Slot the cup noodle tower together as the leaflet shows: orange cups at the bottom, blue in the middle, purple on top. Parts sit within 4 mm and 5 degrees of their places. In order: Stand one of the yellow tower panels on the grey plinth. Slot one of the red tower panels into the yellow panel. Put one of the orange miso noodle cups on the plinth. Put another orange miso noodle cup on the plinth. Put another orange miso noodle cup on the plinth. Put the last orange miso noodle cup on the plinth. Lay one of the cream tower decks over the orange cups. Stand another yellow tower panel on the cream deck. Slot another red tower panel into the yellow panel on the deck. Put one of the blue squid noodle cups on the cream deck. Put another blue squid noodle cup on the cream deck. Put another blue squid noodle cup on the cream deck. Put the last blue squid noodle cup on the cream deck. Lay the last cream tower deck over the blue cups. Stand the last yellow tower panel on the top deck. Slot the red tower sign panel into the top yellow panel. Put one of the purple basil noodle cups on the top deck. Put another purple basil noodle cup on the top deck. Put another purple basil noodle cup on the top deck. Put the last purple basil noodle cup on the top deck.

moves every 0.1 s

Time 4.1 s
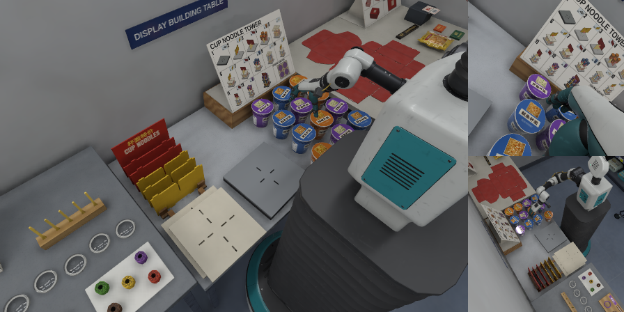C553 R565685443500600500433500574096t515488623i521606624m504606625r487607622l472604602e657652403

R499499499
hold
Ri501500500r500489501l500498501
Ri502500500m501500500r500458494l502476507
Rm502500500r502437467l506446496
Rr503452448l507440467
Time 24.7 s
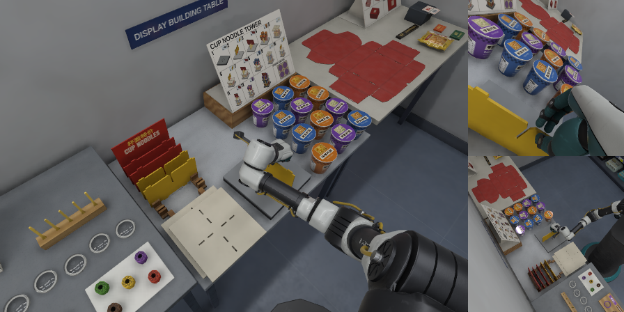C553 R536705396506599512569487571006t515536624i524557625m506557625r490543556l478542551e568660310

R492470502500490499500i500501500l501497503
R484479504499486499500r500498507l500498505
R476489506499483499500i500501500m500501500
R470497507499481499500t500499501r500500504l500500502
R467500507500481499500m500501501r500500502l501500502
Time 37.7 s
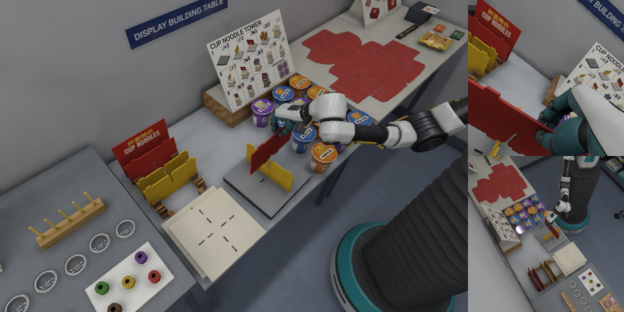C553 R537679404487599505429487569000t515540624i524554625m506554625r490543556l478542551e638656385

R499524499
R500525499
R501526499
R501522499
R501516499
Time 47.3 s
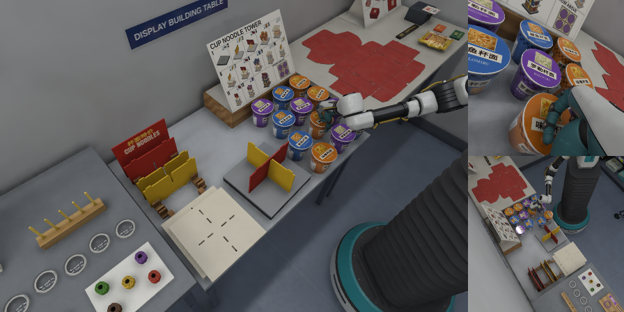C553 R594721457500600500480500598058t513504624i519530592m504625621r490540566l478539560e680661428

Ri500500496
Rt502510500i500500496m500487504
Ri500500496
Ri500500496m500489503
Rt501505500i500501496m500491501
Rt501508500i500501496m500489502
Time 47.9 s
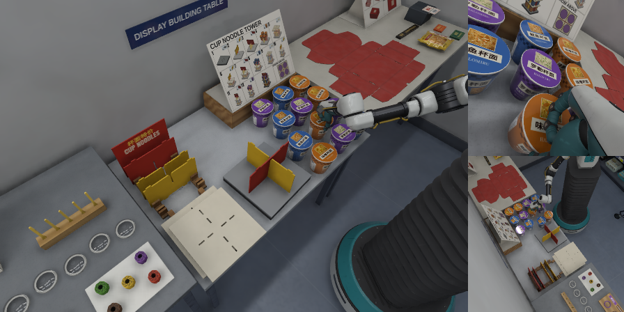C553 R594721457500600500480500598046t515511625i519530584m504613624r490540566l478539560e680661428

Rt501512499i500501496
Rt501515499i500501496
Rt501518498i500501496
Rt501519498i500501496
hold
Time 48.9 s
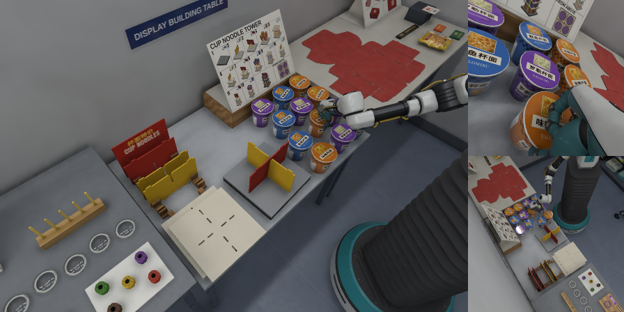C553 R594719456500600500480500598043t516516625i519532577m503616623r490540566l478539560e680661428

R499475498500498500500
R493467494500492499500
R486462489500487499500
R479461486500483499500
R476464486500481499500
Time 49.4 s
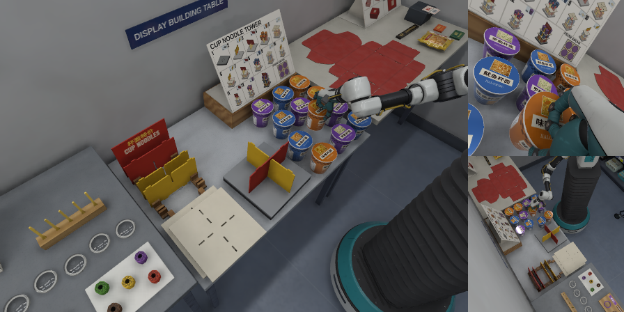C553 R587701452501600500459500591043t517516625i519532577m503616623r490540566l478539560e679656435

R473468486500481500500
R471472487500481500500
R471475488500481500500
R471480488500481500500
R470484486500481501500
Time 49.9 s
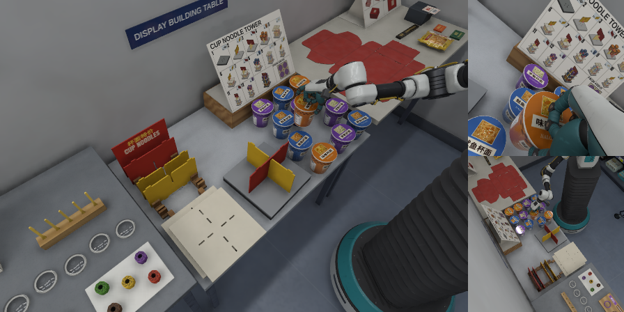C553 R571689446502600501430501571043t517516625i519532577m503616623r490540566l478539560e669654435

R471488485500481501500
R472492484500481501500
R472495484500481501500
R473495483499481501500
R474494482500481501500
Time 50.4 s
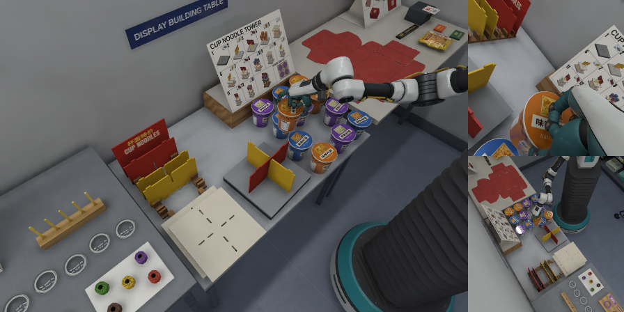C553 R556686437501600500409500542043t517516625i519532577m503616623r490540566l478539560e658654428

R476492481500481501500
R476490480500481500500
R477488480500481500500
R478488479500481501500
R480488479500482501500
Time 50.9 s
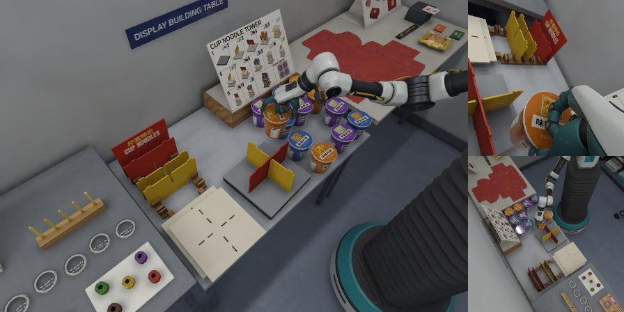C553 R543681426500600500400500507043t517516625i519532577m503616623r490540566l478539560e645652420

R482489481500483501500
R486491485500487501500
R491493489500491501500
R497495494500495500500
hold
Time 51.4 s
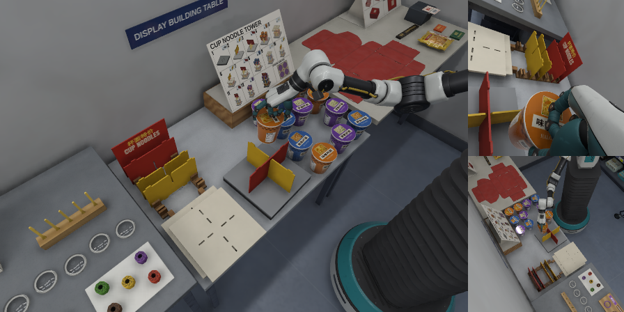C553 R537679421500600500401500488043t517516625i519532577m503616623r490540566l478539560e637648416

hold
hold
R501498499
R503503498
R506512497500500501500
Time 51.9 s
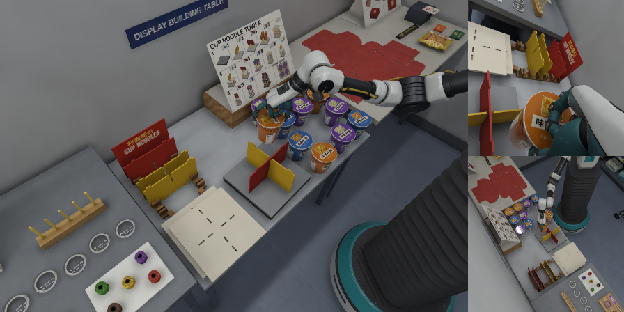C553 R537680420500600500401500488043t517516625i519532577m503616623r490540566l478539560e638649415

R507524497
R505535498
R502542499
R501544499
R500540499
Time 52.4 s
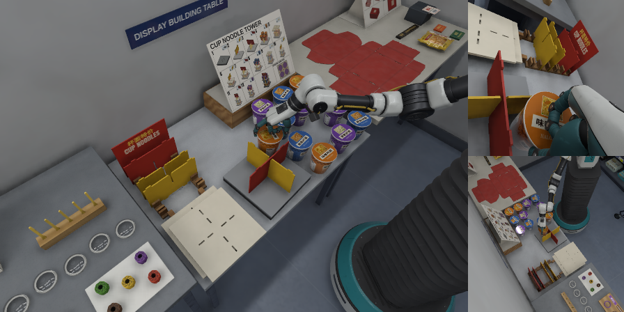C553 R538700420500600500401500488043t517516625i519532577m503616623r490540566l478539560e641653412

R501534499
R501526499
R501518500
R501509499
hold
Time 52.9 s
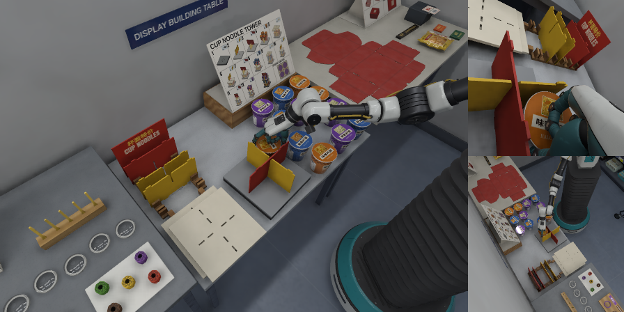C553 R538714420499600500401499488043t517516625i519532577m503616623r490540566l478539560e639653408

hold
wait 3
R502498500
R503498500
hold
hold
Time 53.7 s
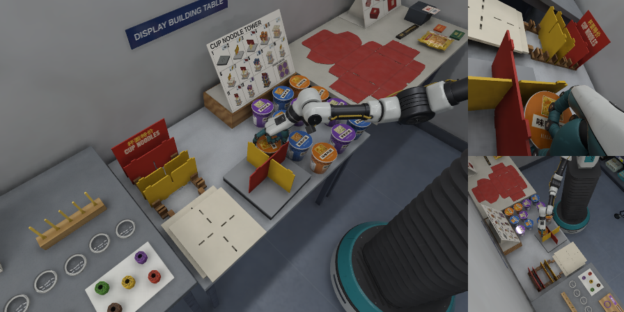C553 R539714420499600500401499488043t517517625i519532577m503617623r490540566l478539560e640653408

R501497499
hold
Rt496484499i501502496m500511496
Rt495479499m500514494
Rt496479498i500502497m500515493
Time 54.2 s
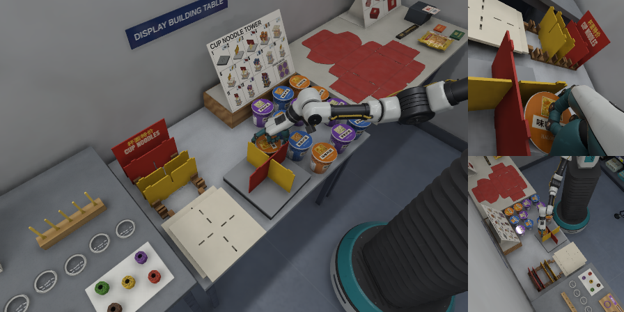C553 R539713420499600500401499488065t513501624i520534573m503628618r490540566l478539560e640653408

Rt498492499i500501498m500505498
Rt500503500i500501499m501497503
Rt500508501m501494505
Rm501495503
Rt500504500
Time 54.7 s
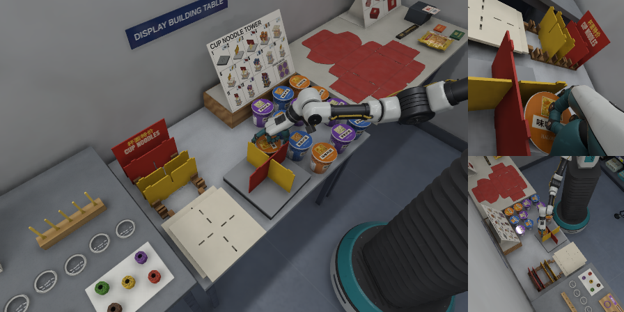C553 R539713420499600500401499488063t512503624i520535572m504626621r490540566l478539560e640653408

hold
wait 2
R501494499
R502489499
R502482500
R505477502
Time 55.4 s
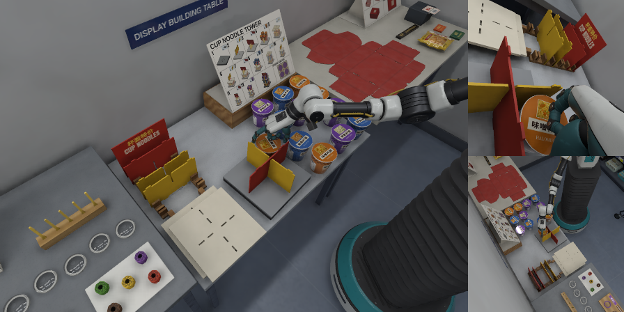C553 R539708420499600500401499488061t512504624i520535572m504625621r490540566l478539560e641654410

R518476508500501500500
R533481514
R544491514501500500500
R550500509501500499500
R553506503500499498500
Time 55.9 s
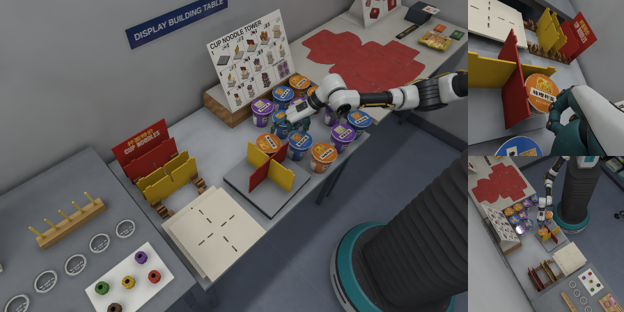C553 R556703426499600502401500489061t512504624i520535572m504625621r490540566l478539560e660657425

R552508497500498498500
R551510490500497499500
R549510484500496500500
R546509480499496500500
R540508479499496500500
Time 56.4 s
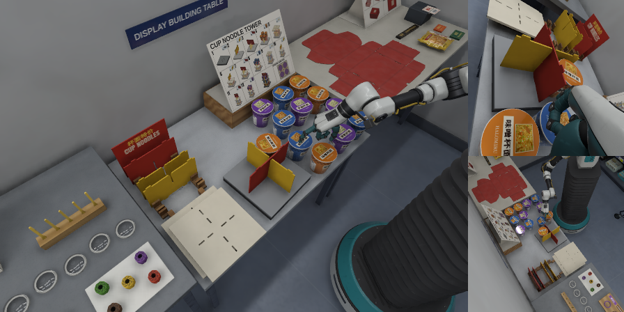C553 R586709419500600502401500483061t512504624i520535572m504625621r490540566l478539560e686655437

R530506482499496500500
R521503487499497500500
R510501493
hold
hold
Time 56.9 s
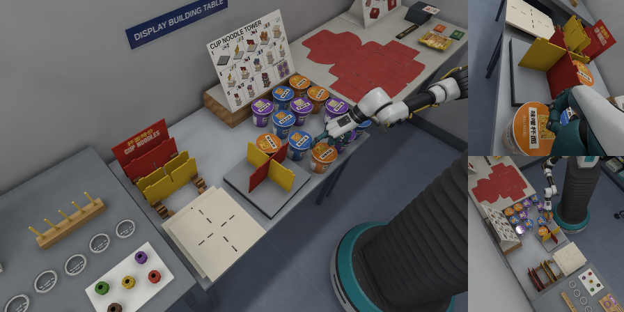C553 R593710415499600501402499480061t512504624i520535572m504625621r490540566l478539560e694655438

R500499499
R500500499
R499507499500499500500
R497514499
R498517499
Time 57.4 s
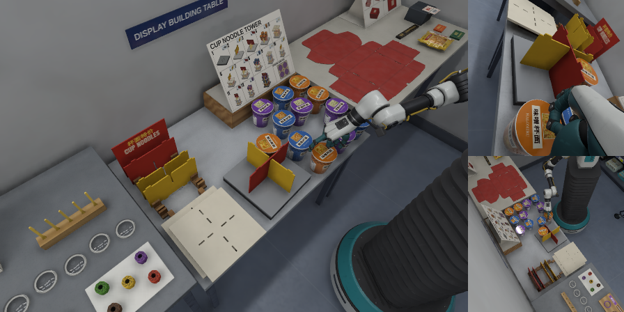C553 R593715415500600500402500479061t512504624i520535572m504625621r490540566l478539560e694656435

R499517499
R500515499
R500511499500500500500
R500506499
hold
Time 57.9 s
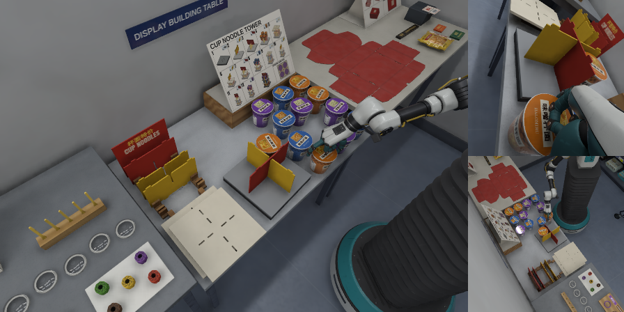C553 R592721415500600500402500479061t512504624i520535572m504625621r490540566l478539560e694660430

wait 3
R499500499
hold
R499499500
hold
hold
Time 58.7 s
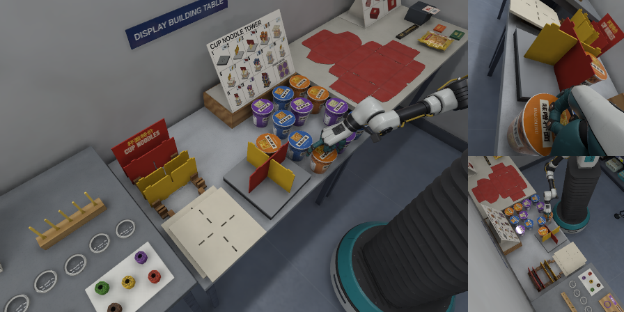C553 R592722415500600500402500479061t512504624i520535572m504625621r490540566l478539560e694660430

hold
Rt502510500m500487504
hold
Rm500489503
Rt501506500m500492501
Rt502509501m500490502
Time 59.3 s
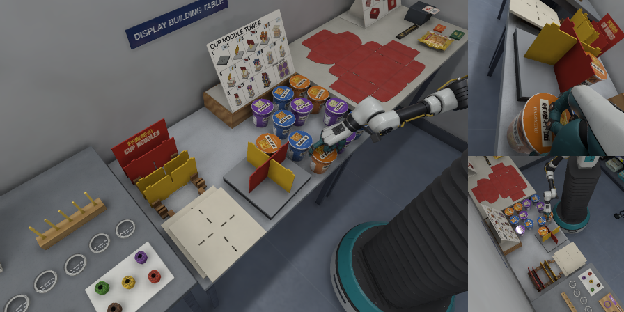C553 R592722415500600500402500479048t514511624i520535572m504614624r490540566l478539560e694660430

Rt502512501m500488502
Rt502515500m500486502
Rt502517499m501484503
Rt501519497
hold
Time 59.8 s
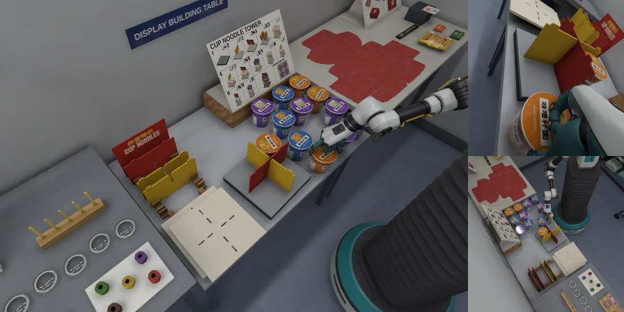C553 R592722415500600500402500479045t517513625i520535572m503612624r490540566l478539560e694660430

hold
hold
R500495498
R500491498
R499484498
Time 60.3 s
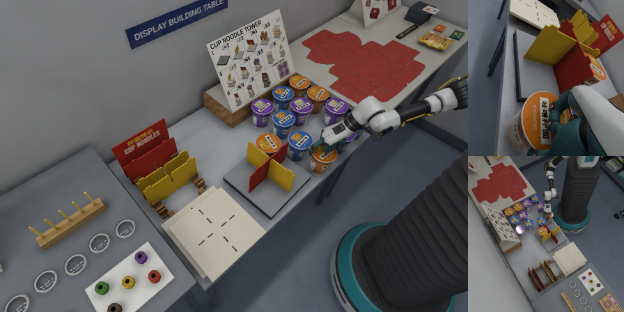C553 R592720415500600500402500479045t517514625i520535572m503613624r490540566l478539560e694659431

R497475497
R490467489
R481462480499500500500
R471461475499501500500
R464462476500502500500
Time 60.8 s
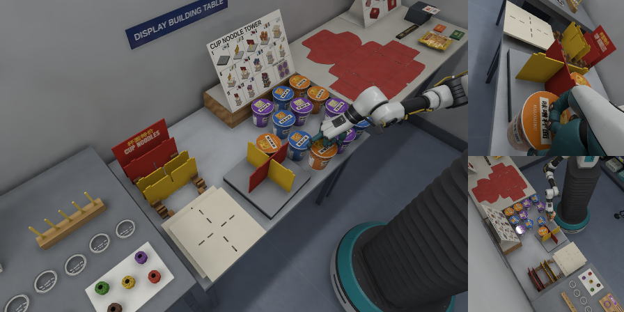C553 R584703408499600500402499480045t517514625i520535572m503613624r490540566l478539560e686660430

R460463481501503500500
R459463487501504500500
R461462489500504500500
R465464490500504500500
R474471492500503500500
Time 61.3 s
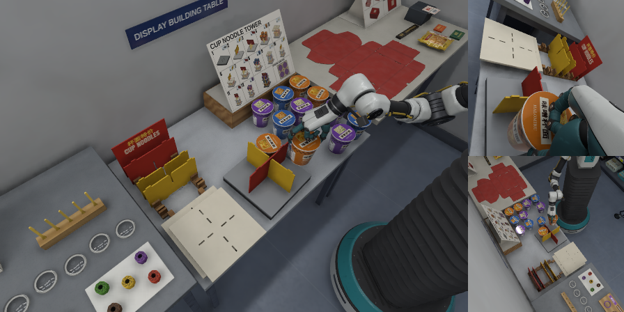C553 R563684401500600500401500486045t517514625i520535572m503613624r490540566l478539560e661663414

R482479494501502500500
R492488496
R499495498500501501500
hold
hold
